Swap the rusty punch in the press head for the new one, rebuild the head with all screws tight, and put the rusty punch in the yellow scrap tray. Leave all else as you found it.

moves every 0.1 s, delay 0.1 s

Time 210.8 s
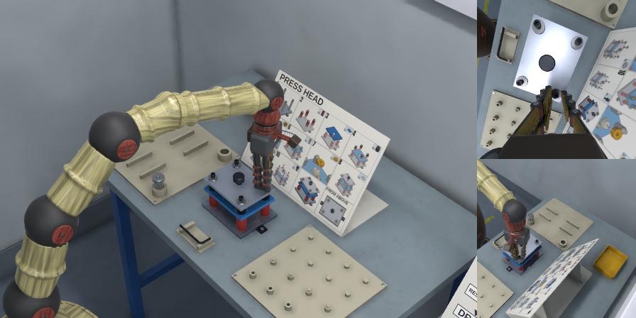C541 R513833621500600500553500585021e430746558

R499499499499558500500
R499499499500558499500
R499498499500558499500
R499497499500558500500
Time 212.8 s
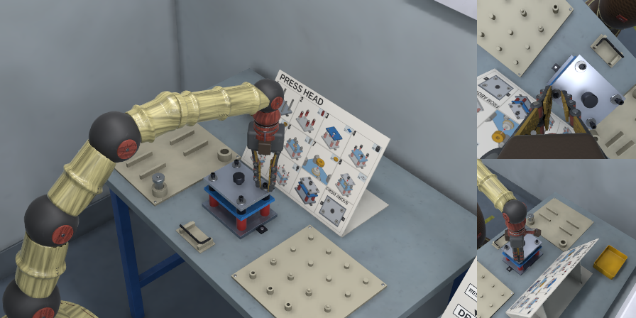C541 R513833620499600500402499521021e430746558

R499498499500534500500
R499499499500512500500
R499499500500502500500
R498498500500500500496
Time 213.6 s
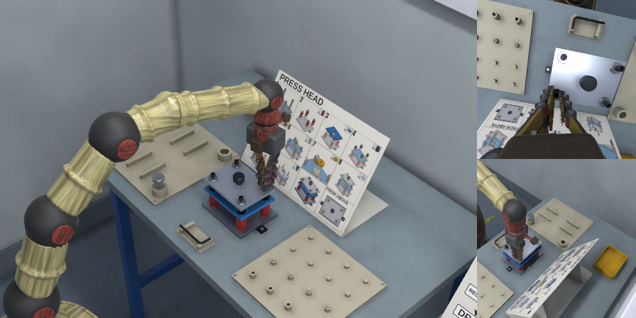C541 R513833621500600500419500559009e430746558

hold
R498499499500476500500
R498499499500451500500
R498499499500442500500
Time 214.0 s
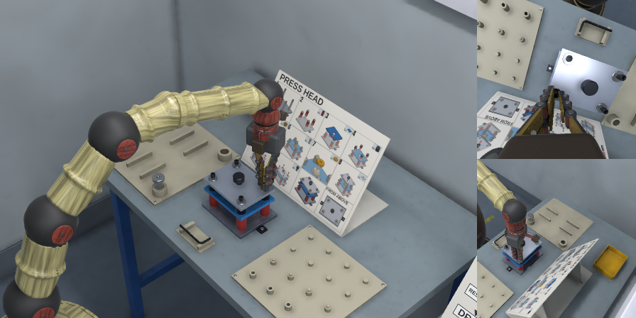C541 R513833620500600500407500538009e430746558

R498499499500442500500
R498499499500442500500
R498499499500442500500
R499499499500442501500
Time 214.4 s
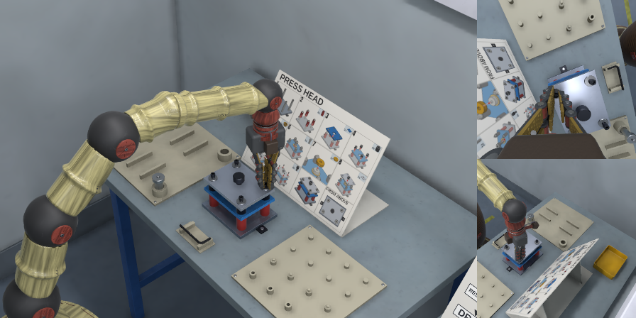C541 R513833620501600500412501453009e429746558

R499499499500442501500
R499499499500442500500
R498499499500442500500
R498499499500442500500
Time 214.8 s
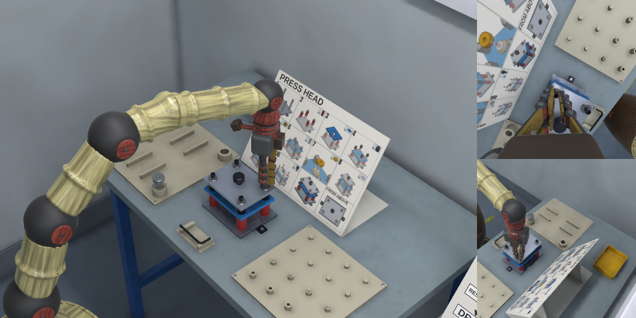C541 R513833620500600500479500402009e429746557

R498499499500442500500
R498499500500442500500
R498499500499442501500
R498499500499442501500
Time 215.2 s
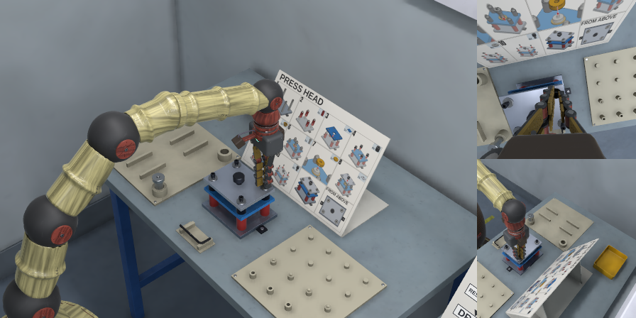C541 R513833620500600501561500421009e429746557

R498499500500442500500
R498499499500442500500
R498499500500442500500
R498499500500442501500
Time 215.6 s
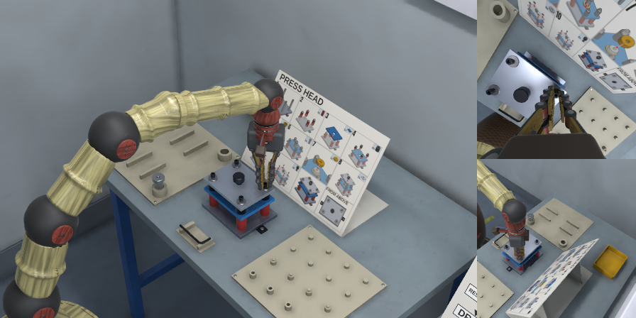C541 R513832620500600500600500496009e430746558

R498499499500443501500
R498499499500443500500
R498499499500442500500
R498499499500442500500
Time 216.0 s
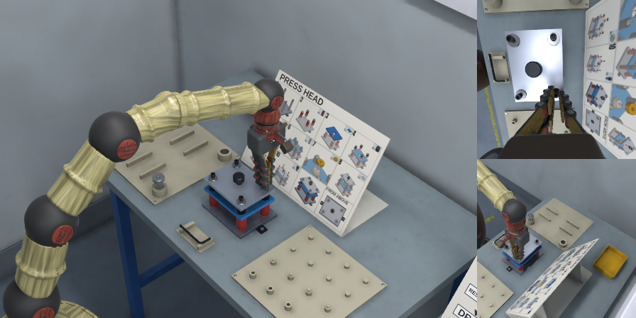C541 R513832621500600500568500573009e430746558

R498499499500442500500
R498499499500442500500
R498499499500446500512
R498499499500465500500
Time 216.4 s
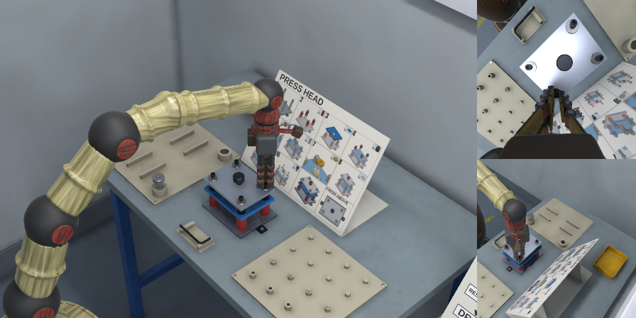C541 R513832621500600500488500599009e430746558

R498499499500486500500
R498499499500497500500
hold
hold
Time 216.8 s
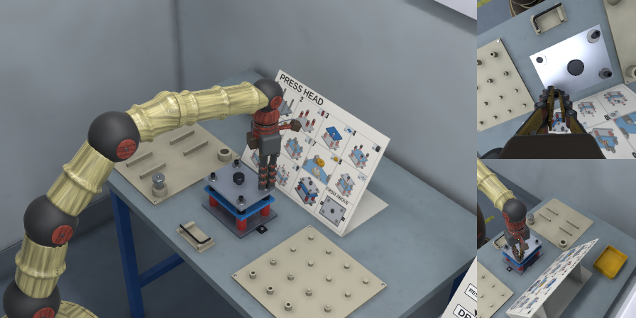C541 R513833620500600500466500594014e429746558

hold
R499498500500500500500
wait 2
R500498499500524500500
R500498499500549500500
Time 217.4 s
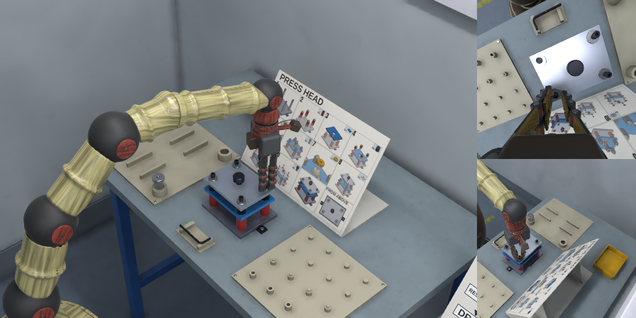C541 R512833621500600500466500594021e429746558

R499498499500558500500
R499498499500558500500
R499498499500558500500
R499499499500558500500
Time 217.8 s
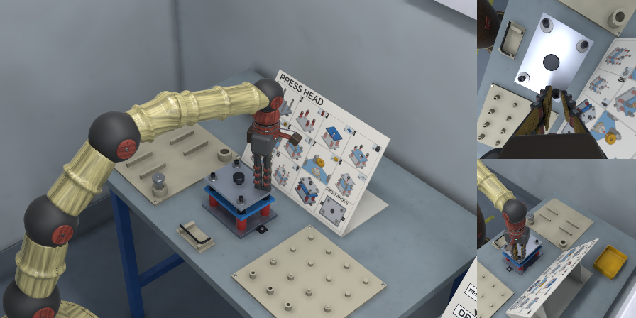C541 R513832620500600500543500590021e430746558

R499499499499558500500
R499498499499558500500
R499498500500558499500
R499498499500558499500
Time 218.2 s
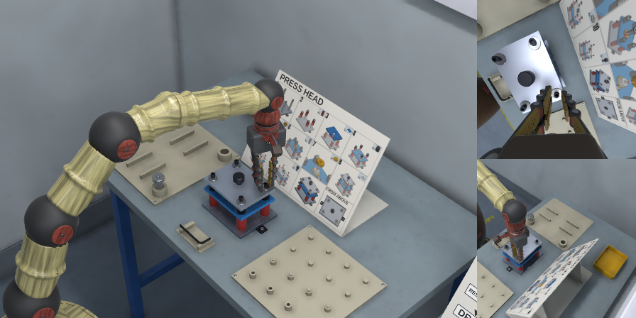C541 R513833620500600500597500525021e430746558

R499498499500558500500
R499498499500558500500
R499499499500558500500
R499499499500558500500
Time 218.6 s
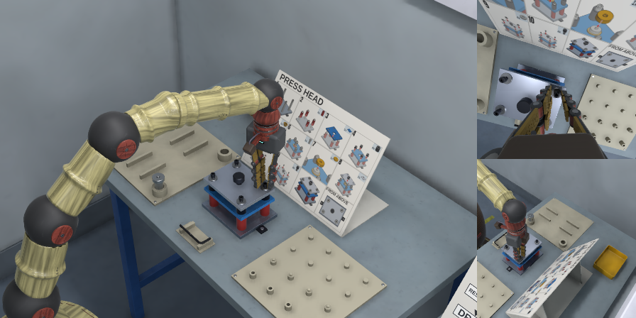C541 R513833620500600500581500442021e430746558

R499498499500558500500
R498498499500558500500
R498498500500558500500
R498498500500558500500
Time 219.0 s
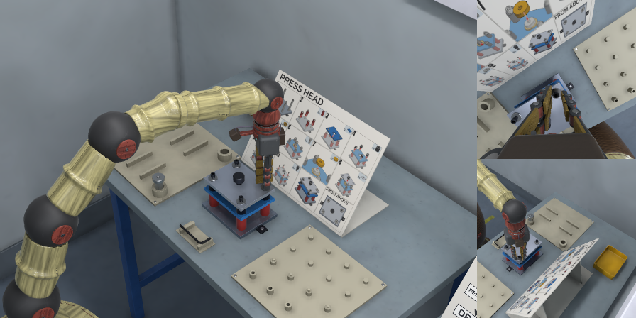C541 R513833620500600500507500400021e430746558

R499498500500558500500
R499499499500558500500
R499499499500559499500
R498498500500559499500
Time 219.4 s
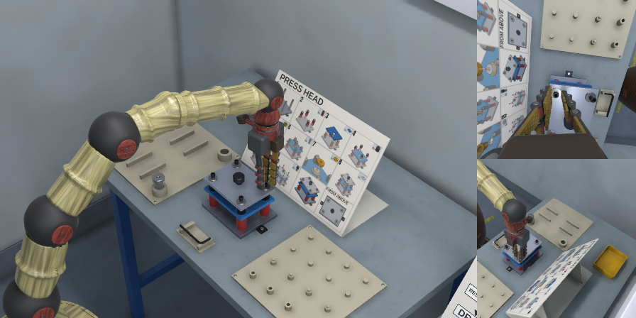C541 R513833620500600500428500430021e430746558

R498497500500558500500
R499498500500558500487
R500499500500558500500
R499499500500554500500
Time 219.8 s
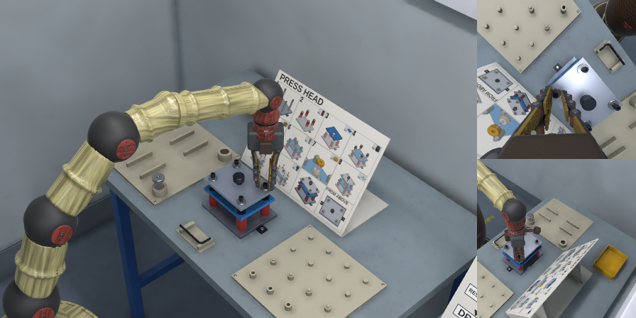C541 R512832620500600500401500511021e430746558

R499498499500534500500
hold
hold
hold
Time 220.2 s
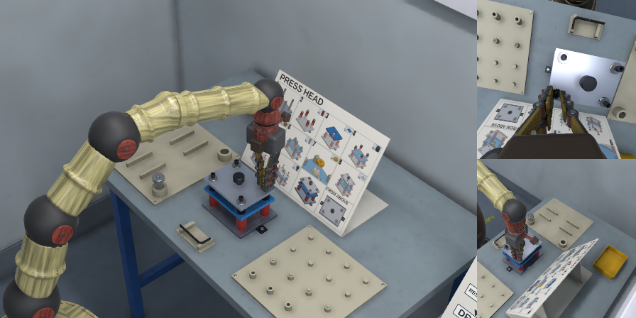C541 R513832620500600500419500559012e430746558

R499499500500500500496
R499499500500500500496
R499499499500500500504
hold
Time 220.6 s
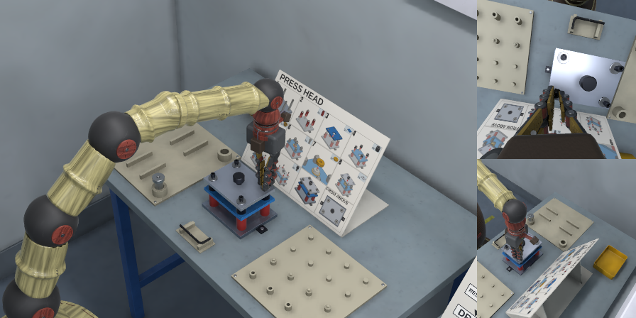C541 R513832620500600500419500559010e430746558

hold
R499499499500476500500
R498499499500451500500
R498499499500443500500
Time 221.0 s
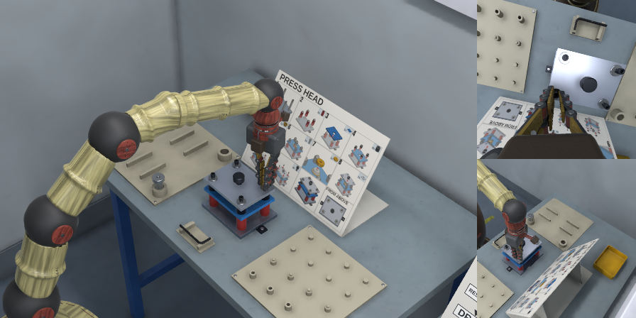C541 R513832620500600500412500547010e430746558

R498499499500443500500
R499499499500442500500
R499499499500442500500
R499499499500442501500
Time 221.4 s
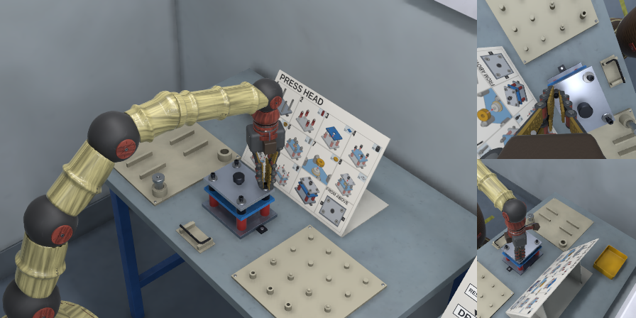C541 R513832620500600500407500463010e429746558

R499499499500442501500
R499499499500442500500
R498499499500442500500
R498499499500442500500
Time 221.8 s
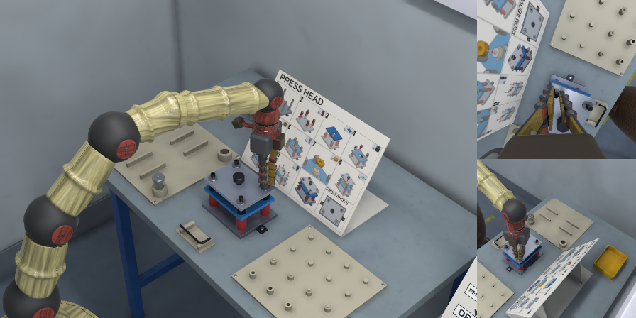C541 R513832620500600500468500405010e429746558

R498499499500442501500
R498499500500442501500
R498499500500442500500
R498499500500442500500
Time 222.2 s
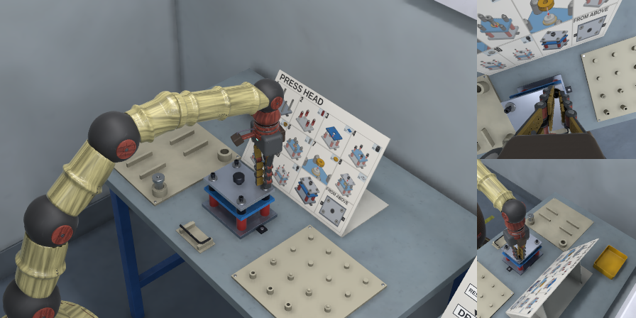C541 R513832620500600500552500415010e430746557

R498499500499442500500
R498499500499442500500
R498499500500442501500
R498499499500442501500
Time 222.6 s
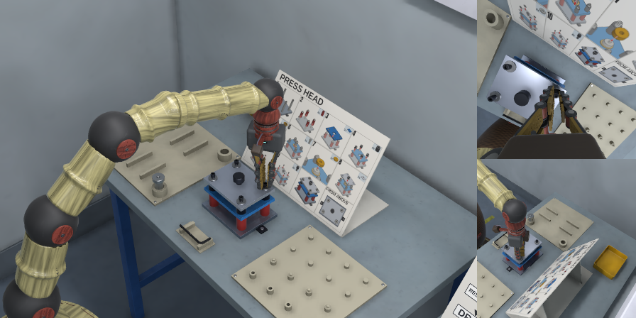C541 R513832620501600500599499485010e430746558

R498499499500442500500
R498499499500442500500
R498499499500442500500
R498499499500442500500
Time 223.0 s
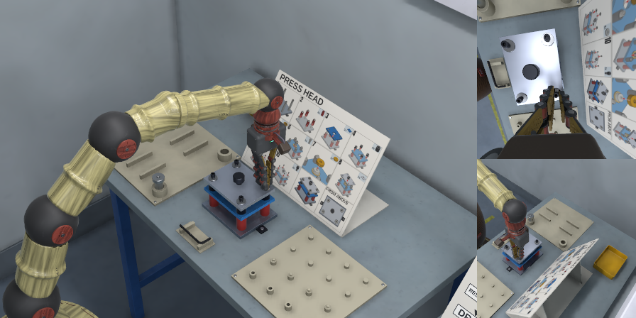C541 R513832621500600500575500566010e430746558

R498499499500442500500
R498499499500442500500
R498499499500446500511
R498499499500466500500
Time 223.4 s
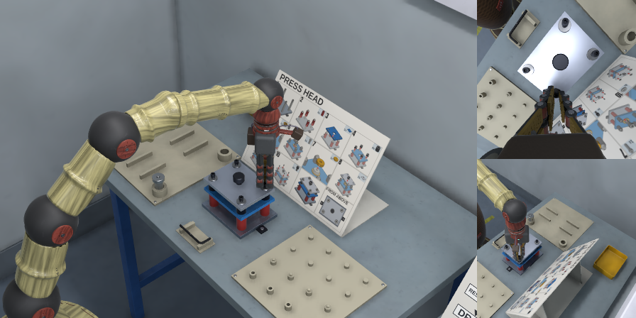C541 R513832621500600500498500600010e430746558

R498499499500486500500
hold
hold
hold
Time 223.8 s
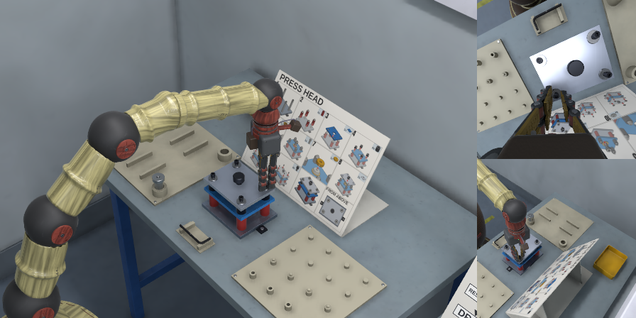C541 R512832621500600500466500594021e430746558

hold
hold
R499498499500524500500
R500498499500548500500
R500498499500558500500
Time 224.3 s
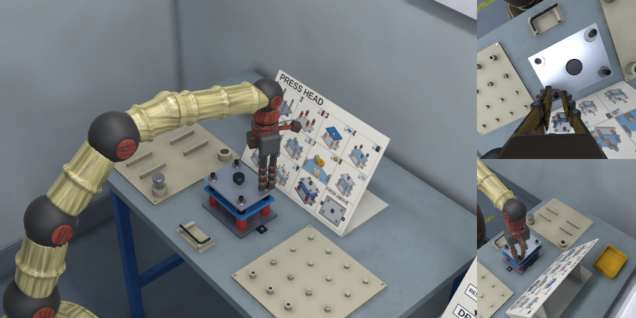C541 R513832621500600500480500598021e430746558

R499498500500558500500
R499498500500558500500
R499498499500558500500
R499498499499558500500
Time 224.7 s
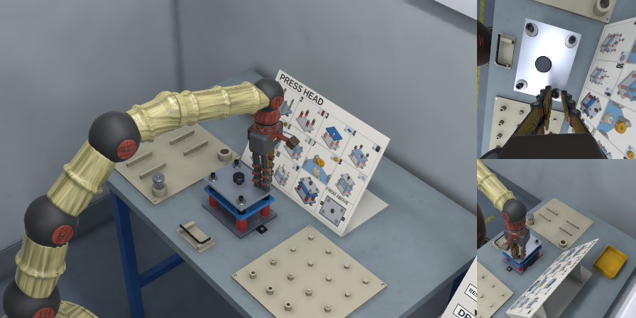C541 R513832621500600500562500579021e430746558

R499498499499558500500
R499499499500558499500
R499499499500558499500
R499498499500558500500
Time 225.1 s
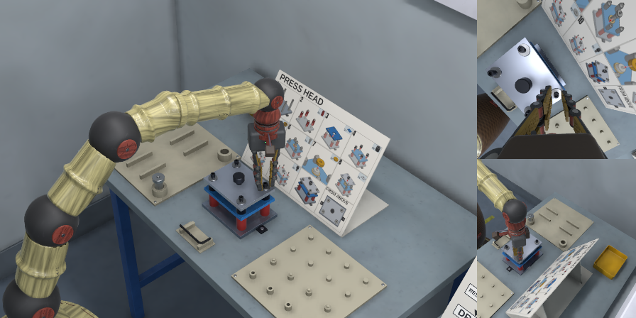C541 R513832620500600500600500503021e430746558

R499498499500558500500
R499499499500558500500
R498498499500558500500
R498498499500559500500
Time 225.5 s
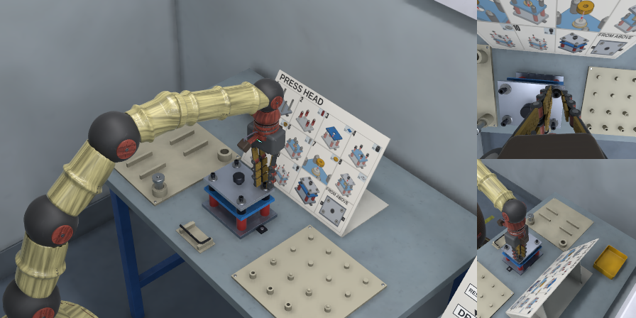C541 R513832620500600500567500425021e430746558

R498498499500559500500
R499499499500558500500
R499498500500558500500
R499498500500558500500
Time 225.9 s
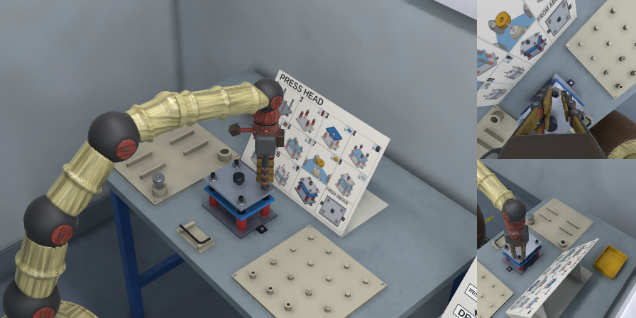C541 R513832620500600500485500401021e430746558

R498498500500558499500
R498499499500558499500
R498498500500558500500
R499498500500558500500
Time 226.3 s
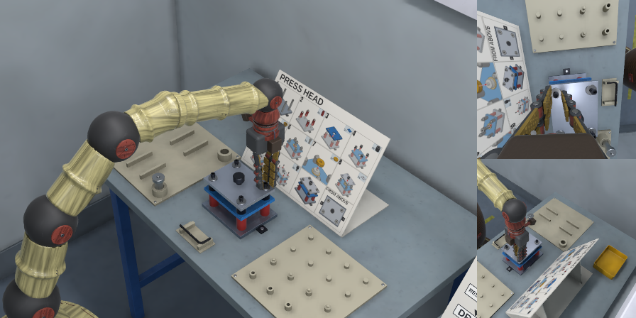C541 R512832620500600500415500448021e429746558

R500499500500558500487
R499499500500558500500
R499498499500554500500
R499497499500534499500
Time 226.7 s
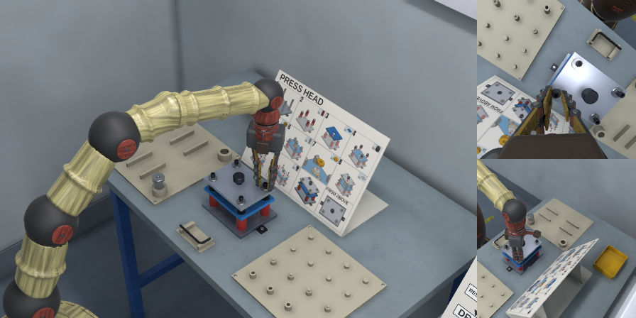C541 R513832621500600500405500532021e430746558

hold
R499498500500502500500
R499498499500500500496
hold
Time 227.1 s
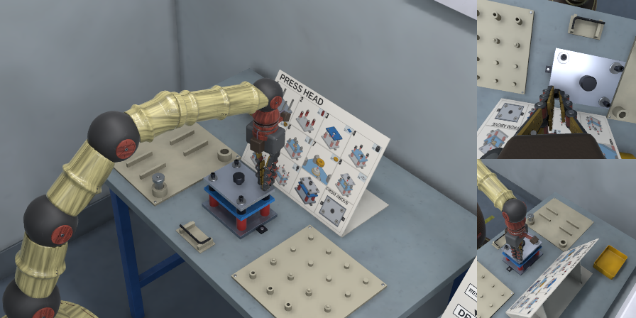C541 R513832620500600500419500559010e430746558

hold
R499499499500476500500
R498499499500452500500
R498499499500442500500
